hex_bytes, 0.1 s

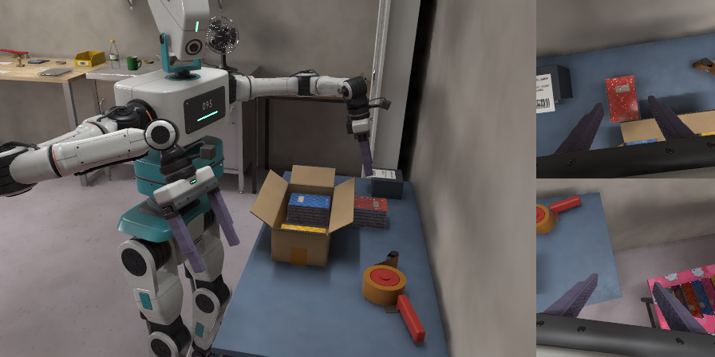R -101 518 769, 40 88 -26, -53 -1 -85, 103. L 327 565 1335, 25 97 -5, -19 0 -98, 84. Base. Camera 773, 0 42 91, 100 -1 0

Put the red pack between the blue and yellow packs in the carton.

80080080080080080032281D7D587C800800800589800800800
